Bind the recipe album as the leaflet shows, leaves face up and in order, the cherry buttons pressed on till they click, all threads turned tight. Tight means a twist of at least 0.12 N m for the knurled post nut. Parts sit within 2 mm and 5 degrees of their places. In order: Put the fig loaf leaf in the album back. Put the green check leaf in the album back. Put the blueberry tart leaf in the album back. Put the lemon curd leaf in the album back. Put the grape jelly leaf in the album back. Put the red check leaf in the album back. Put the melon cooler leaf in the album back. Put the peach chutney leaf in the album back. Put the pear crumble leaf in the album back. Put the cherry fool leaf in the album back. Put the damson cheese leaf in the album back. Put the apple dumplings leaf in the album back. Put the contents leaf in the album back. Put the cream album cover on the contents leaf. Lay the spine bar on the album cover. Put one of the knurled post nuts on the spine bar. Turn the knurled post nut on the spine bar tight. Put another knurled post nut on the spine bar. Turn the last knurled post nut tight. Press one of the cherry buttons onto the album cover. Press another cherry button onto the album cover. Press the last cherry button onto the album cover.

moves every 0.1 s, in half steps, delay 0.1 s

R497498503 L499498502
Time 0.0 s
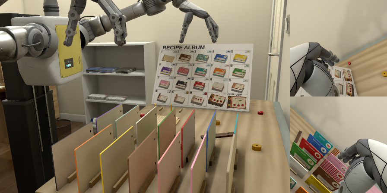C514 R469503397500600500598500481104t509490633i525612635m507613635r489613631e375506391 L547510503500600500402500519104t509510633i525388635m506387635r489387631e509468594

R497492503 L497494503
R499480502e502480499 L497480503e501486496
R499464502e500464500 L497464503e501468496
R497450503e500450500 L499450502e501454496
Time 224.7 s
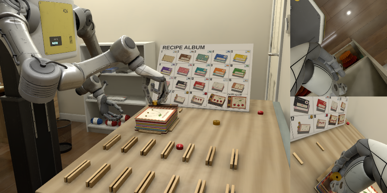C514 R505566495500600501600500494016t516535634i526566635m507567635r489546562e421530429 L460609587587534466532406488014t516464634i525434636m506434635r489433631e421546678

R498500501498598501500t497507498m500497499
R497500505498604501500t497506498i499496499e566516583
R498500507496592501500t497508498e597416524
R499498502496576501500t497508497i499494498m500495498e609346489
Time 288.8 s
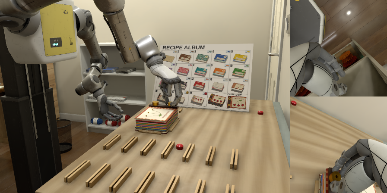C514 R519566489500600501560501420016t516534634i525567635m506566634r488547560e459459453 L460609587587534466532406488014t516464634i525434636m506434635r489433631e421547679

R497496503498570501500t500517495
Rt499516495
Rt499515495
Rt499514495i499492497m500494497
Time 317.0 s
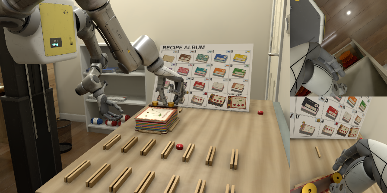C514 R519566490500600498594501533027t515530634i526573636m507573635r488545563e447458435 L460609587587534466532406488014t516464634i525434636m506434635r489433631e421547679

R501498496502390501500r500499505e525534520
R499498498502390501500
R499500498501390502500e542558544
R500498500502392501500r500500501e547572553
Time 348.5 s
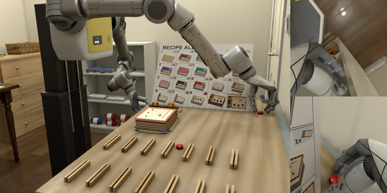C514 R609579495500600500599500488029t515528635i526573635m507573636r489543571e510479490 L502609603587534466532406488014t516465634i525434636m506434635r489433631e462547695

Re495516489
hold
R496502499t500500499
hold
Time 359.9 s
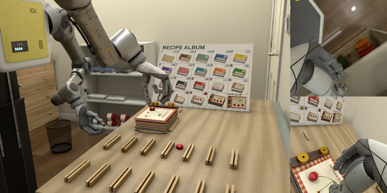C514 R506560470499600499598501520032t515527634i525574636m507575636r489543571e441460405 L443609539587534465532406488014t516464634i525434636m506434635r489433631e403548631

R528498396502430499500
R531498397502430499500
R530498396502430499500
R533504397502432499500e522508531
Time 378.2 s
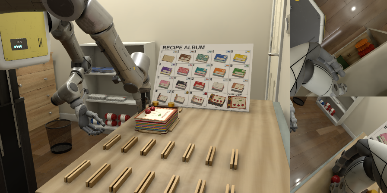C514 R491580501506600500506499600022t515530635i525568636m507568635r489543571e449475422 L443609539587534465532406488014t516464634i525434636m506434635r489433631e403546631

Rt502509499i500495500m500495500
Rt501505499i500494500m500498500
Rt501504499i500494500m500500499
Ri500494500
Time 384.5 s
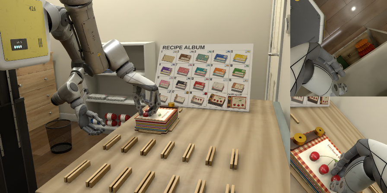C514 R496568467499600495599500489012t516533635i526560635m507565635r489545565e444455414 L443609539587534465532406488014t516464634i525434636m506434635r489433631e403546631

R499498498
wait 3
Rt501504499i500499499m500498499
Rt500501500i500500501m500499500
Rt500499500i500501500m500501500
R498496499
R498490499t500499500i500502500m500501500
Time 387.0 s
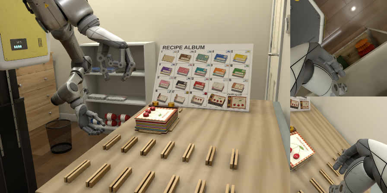C514 R474531438500600496599500489032t515526634i526575636m507575635r489544571e408428383 L442609539587534465532406488014t516464634i525434636m506434635r489433631e403546631

hold
hold
hold
hold
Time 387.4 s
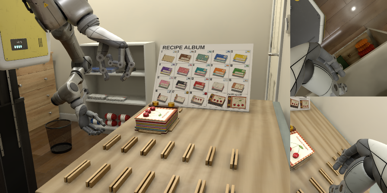C514 R474531438499600495599501489032t515526634i526575636m507575635r489544571e408427383 L443609539587534465532406488014t516464634i525434636m506434635r489433631e403546631

hold
hold
hold
hold
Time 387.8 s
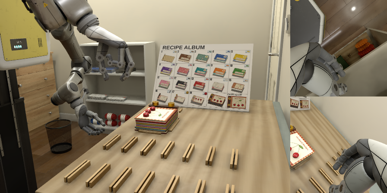C514 R474531438499600495599501489032t515526634i526575636m507575635r489544571e408427383 L443609539587534465532406488014t516464634i525434636m506434635r489433631e403546631

hold
hold
hold
hold
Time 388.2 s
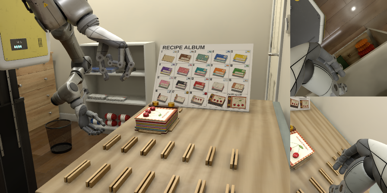C514 R474531438499600495599501489032t515526634i526575636m507575635r489544571e408427383 L443609539587534465532406488014t516465634i525434636m506434635r489433631e403546631

done
